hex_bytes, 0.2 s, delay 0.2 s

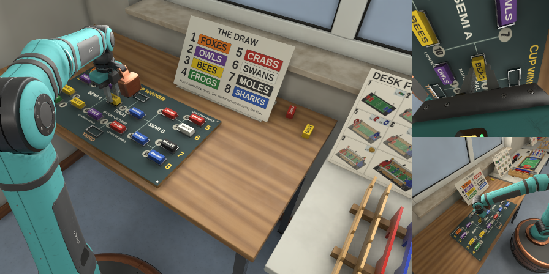R -336 706 904, 0 100 0, 58 0 82, 23. Camera 1556, 0 71 70, 100 0 0

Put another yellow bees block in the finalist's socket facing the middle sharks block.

7F97F88A0800800800FFF
